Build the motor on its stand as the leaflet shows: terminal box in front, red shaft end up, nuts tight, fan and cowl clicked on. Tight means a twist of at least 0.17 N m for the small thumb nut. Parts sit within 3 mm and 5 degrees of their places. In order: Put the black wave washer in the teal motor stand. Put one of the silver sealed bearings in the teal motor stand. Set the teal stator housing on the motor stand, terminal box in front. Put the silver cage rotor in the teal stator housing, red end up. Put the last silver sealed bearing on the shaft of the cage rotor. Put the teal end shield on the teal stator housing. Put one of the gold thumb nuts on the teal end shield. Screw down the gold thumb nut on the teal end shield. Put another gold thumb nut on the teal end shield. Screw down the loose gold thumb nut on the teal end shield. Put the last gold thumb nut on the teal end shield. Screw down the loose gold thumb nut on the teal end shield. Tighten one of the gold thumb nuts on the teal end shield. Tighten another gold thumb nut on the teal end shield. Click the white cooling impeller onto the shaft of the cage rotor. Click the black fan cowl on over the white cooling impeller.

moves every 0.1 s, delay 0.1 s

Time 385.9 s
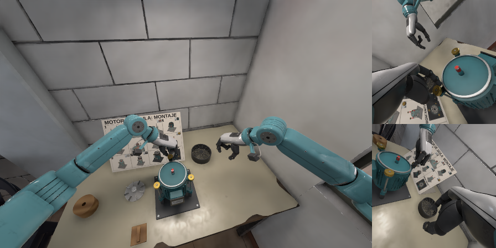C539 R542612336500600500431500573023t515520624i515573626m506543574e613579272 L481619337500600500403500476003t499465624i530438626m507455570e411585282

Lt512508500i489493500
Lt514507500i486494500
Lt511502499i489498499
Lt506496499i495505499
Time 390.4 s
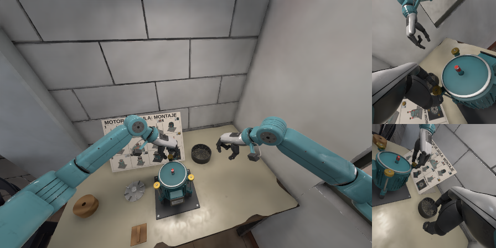C539 R542612336500600500431500573023t515520624i515573626m506543574e613579272 L481620337500600500403500477013t515471624i515432625m507455570e411586282

Lt499491498i502510498
Lt498491498i503510498
Lt497491498i504510498
Lt496490498i504511498
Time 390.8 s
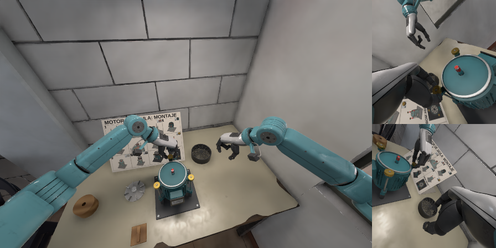C539 R542612336500600500431500573023t515520624i515573626m506543574e613579272 L481620337500600500403500477009t514469624i517434625m507455570e411586282

Lt496489498i505511497
Lt496488498i504512497
Lt497487498i503512497
Li501512497
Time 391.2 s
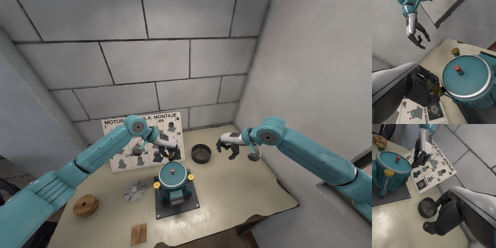C539 R542612336500600500431500573023t515520624i515573626m506543574e613579272 L481620337500600500403500476005t506466624i524436626m507455570e411585282

Lt501488498i500512497
Lt496500500i503501500
Lt495502500i504498500
Lt497504500i502497500
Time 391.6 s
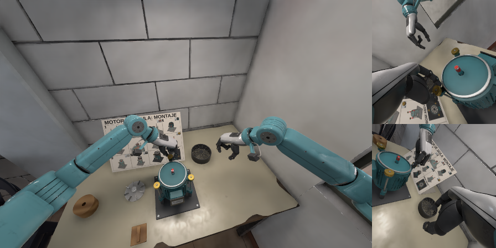C539 R542612336500600500431500573023t515520624i515573626m506543574e613579272 L481620337500600500403500476002t501464624i529439626m507455570e411585282

Lt503507500i497494500
Lt510508500i490493500
Lt514507500i486494500
Lt512503500i489498500
